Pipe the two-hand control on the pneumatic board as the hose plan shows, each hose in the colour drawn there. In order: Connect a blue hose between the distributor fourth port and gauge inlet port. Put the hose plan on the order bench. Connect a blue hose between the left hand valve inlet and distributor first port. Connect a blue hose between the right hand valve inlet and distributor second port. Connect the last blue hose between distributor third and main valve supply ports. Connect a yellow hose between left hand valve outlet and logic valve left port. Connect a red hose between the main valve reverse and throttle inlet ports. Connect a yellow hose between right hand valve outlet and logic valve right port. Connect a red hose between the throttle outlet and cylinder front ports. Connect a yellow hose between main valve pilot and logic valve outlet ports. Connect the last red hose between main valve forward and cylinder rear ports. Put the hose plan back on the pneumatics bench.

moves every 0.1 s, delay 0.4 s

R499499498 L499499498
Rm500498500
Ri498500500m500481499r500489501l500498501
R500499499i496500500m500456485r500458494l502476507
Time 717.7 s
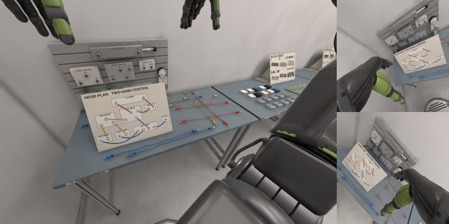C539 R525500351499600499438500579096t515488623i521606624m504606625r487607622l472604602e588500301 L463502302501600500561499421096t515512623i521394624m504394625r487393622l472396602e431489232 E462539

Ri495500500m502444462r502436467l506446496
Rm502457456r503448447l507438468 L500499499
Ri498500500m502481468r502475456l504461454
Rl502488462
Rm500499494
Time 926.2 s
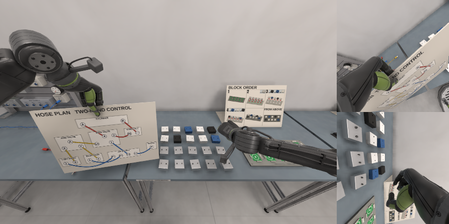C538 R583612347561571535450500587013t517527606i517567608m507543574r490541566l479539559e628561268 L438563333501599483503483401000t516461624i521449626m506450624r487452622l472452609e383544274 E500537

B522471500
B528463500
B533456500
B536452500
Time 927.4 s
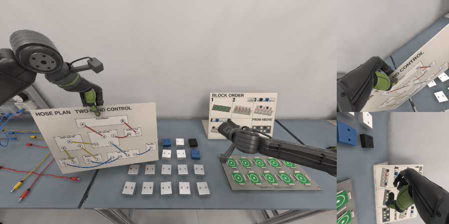C538 R583611347561571535450500587013t517527606i517567608m507543574r490541566l479539559e629561268 L438563333502599483503483402000t516461624i521449626m505450624r487452622l472452609e384544275 E500537

B514481500
B507491500
hold
Lm500508495r501503499
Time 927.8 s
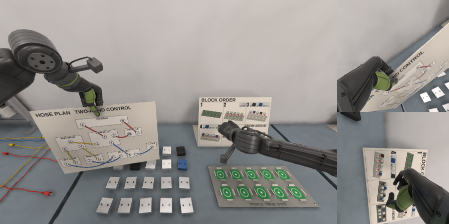C538 R583612346560572535450500587013t517527606i517567608m507543574r490541566l479539559e628561267 L438562332501599483503483402000t516461624i521449626m505450624r487452622l472452609e382544273 E500537

hold
hold
hold
hold
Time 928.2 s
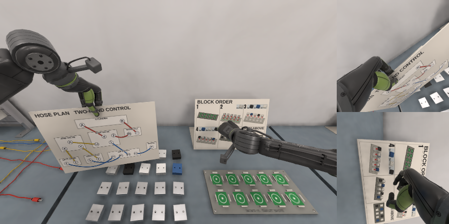C538 R582612346561571535450500587013t517527606i517567608m507543574r490541566l479539559e628561267 L438562332501599483503483401000t516461624i521449626m505450624r487452622l472452609e382544273 E500537

hold
hold
hold
L502499503500501500500
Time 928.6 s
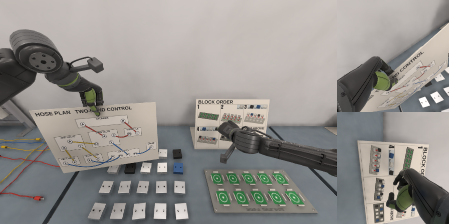C538 R583611347561571535450500587013t517527606i517567608m507543574r490541566l479539559e629561268 L438563333501599483503483401000t516461624i521449626m506450624r488452622l472452609e384544275 E500537

L504499509
L507500515500502500500
L508500519500503500500
L509500521500503500500
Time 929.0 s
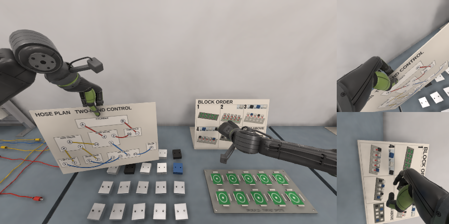C538 R583611346561571535450500587013t517527606i517567608m507543574r490541566l479539559e629561268 L438563332501599483503483401000t516461624i521449626m506450624r488452622l472452609e384544274 E500537

L509500522501504499500t501469485i498521490m499508496r501504498
L509501523501504499500
L509501524500503500500
L510500524500503500500
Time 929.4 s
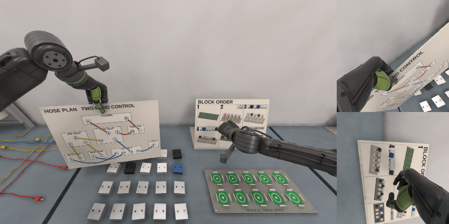C538 R583611347561571535450500587013t517527606i517567608m507543574r490541566l479539559e629561268 L440563338501598483501483402000t516461624i521449626m506450624r488452622l472452609e387544279 E500537

L510500523501503500500
L509500523501504500500
L509500523501504499500
L507503522501503499500
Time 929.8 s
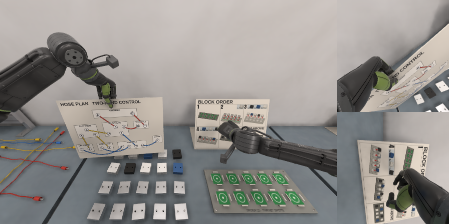C538 R583611346561571535450500587013t517527606i517567608m507543574r490541566l479539559e629561268 L445564349501598482495482402000t516461624i521449626m504450624r488452622l472452609e392544285 E500537

L505507521501502500500e513499510
L503509518500502500500
L502509515500502500500
L501509510
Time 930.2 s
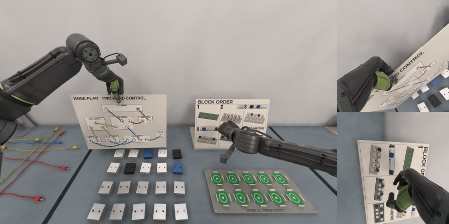C538 R583611346561571535450500587013t517527606i517567608m507543574r490541566l479539559e629561268 L449565360500598483489483402000t516461624i521449626m504450624r488452622l472452609e399544292 E500537

L500506507
hold
hold
hold
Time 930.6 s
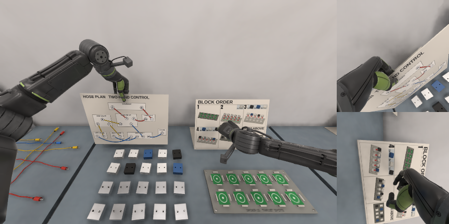C538 R583612346561571535450500587013t517527606i517567608m507543574r490541566l479539559e629561268 L450570368500598482486482403000t516461624i521449626m504450624r488452622l472452609e404544295 E500537

hold
hold
hold
hold
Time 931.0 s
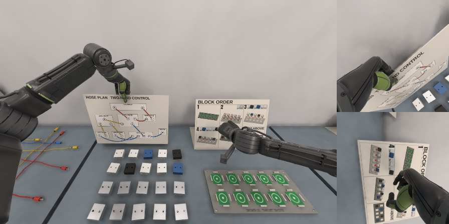C538 R583612346561571535450500587013t517527606i517567608m507543574r490541566l479539559e629561268 L450572371500598483486483403000t516461624i521449626m504450624r488452622l472452609e405545296 E500537

L499500498
L499502498
L500505498
L501507498501501500500
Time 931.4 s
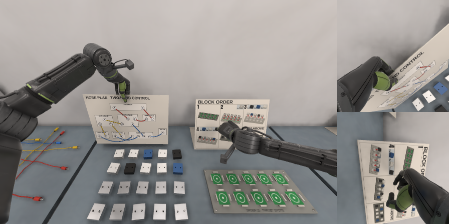C538 R583612346561571535450500587013t517527606i517567608m507543574r490541566l479539559e629561268 L450572371500599483486483403000t516461624i521449626m504450624r488452622l472452609e405545296 E500537

L500509499
L500509499
L500508498
L500507498
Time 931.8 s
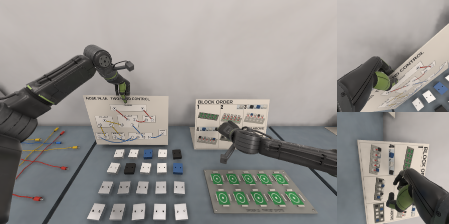C538 R583612346561571535450500587013t517527606i517567608m507543574r490541566l479539559e629561268 L450573370500598483486483403000t516461624i521449626m504450624r488452622l472452609e404546296 E500537

L500505498
L500503499
hold
hold
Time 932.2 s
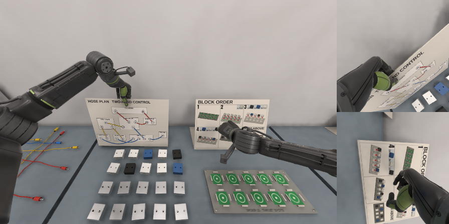C538 R583612346561571535450500587013t517527606i517567608m507543574r490541566l479539559e629561268 L451578370500599483485484403000t516461624i521449626m504450624r488452622l472452609e403549295 E500537

L500498498
hold
hold
L499499501
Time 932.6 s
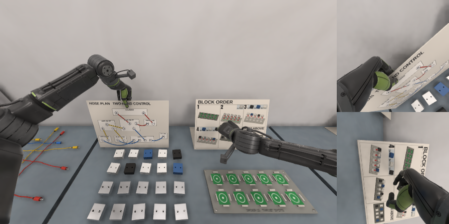C538 R583612346561571535450500587013t517527606i517567608m507543574r490541566l479539559e629561268 L451580370500599483485484403000t516461624i521449626m504450624r488452622l472452609e403550295 E500537

L499500503
L500500504
L500500504
L500501504
L500501504500500500500
L500501504499500500500
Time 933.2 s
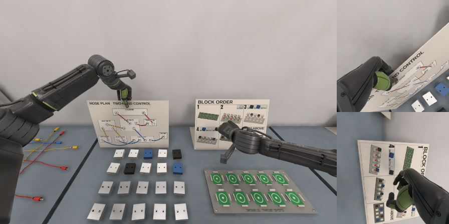C538 R583612346561571535450500587013t517527606i517567608m507543574r490541566l479539559e629561268 L451580371500599483485484403000t516461624i521449626m504450624r488452622l472452609e403550296 E500537

L500501504
L500501504
L500502504
L500502504
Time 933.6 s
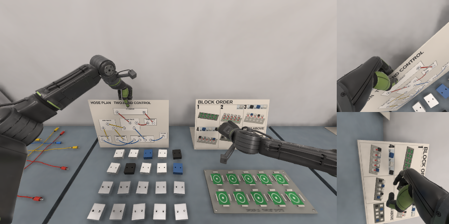C538 R583612346561571535450500587013t517527606i517567608m507543574r490541566l479539559e629561268 L451581374500599483485483403000t516461624i521449626m504450624r488452622l472452609e405550297 E500537

L500502504
L500498496
hold
hold
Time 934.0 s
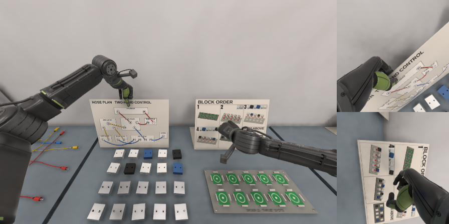C538 R583612346561571535450500587013t517527606i517567608m507543574r490541566l479539559e629561268 L451582376500598482485482403000t516461624i521449626m504450624r488452622l472452609e407550298 E500537

hold
hold
hold
L500500501
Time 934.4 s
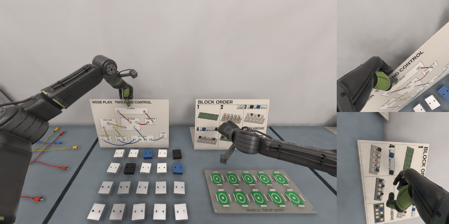C538 R583612346561571535450500587013t517527606i517567608m507543574r490541566l479539559e629561268 L451582376500598482485482403000t516461624i521449626m504450624r488452622l472452609e407550298 E500537

L500501503
L500502506t500469485i497520491r500504498l502501500
L500502508500500500500
L500503509
L500504509500500500500
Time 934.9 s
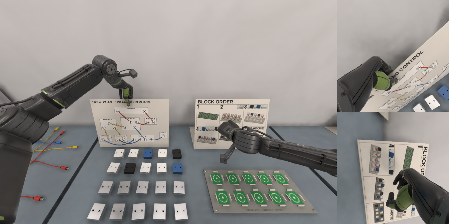C538 R583612346561571535450500587013t517527606i517567608m507543574r490541566l479539559e629561268 L451582376500598482485482403000t516461624i521449626m504450624r488452622l472452609e407550298 E500537

L500504509500500501500
L500504510
L500505510500500500500
L500505509
